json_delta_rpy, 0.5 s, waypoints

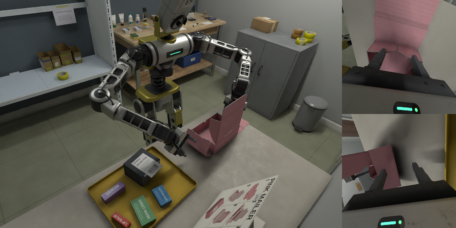R 476 -218 935, 18 67 -72, 4 -74 -67, 71. L 462 119 935, 1 -14 -99, 100 5 1, 69. Base. Camera 927 -754 1684, -58 53 -62, 65 76 4

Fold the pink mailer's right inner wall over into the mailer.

{"right": {"position": {"x": 0.0, "y": 29.0, "z": -3.0}, "rotation": {"roll": -1.6, "pitch": -2.5, "yaw": -2.4}, "grip": 0.66}, "left": {"position": {"x": -2.2, "y": 0.5, "z": -10.9}, "rotation": {"roll": 0.5, "pitch": 1.5, "yaw": -0.1}}, "base": {"forward": 0.1, "left": 0.1, "turn_left": 0.0}}
